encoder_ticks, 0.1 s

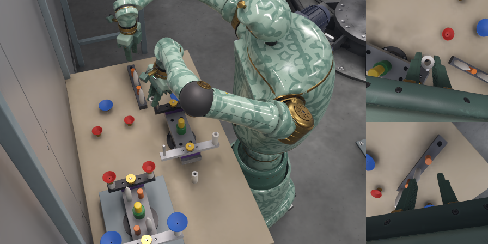R joints 109 50 -94 97 -121 115 39, 508 -275 155, -1 0 -100, -51 -86 0, 38. L joints 126 1 -108 99 -111 94 -93, 456 -25 161, 32 13 -94, 37 -93 -1, 20. Torso joints 304. Base. Camera 503 857 1223, -10 -59 -80, -99 16 1
3290,2621,982,3153,675,3357,2491,38,3487,2065,814,3171,790,3114,989,20,304,0,0,2048

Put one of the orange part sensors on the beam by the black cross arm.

3225,2632,978,3153,655,3291,2514,38,3487,2037,828,3178,792,3121,1021,0,304,0,0,2048
